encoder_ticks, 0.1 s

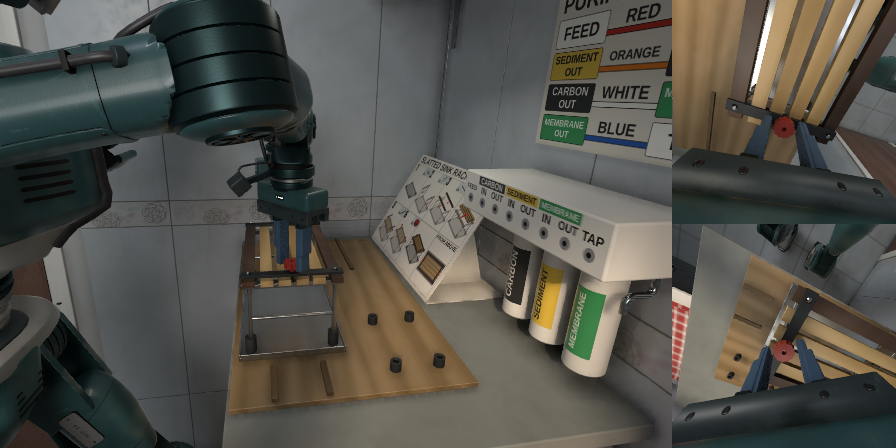R joints 103 3 -102 91 -77 78 42, 397 70 179, 0 1 -100, -69 73 1, 35. L joints 80 75 -77 120 89 -95 -35, 376 330 178, -1 1 -100, -98 -19 0, 35. Torso joints 403. Base. Camera 398 -526 432, 11 95 -31, 99 -10 3
3216,2080,886,3084,1168,2935,2527,35,2958,2899,1171,3408,3062,969,1650,35,403,0,0,2048

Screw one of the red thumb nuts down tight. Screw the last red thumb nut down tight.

3199,2083,905,3082,1151,2954,2238,35,2946,2900,1186,3408,3064,968,1956,35,403,0,0,2048
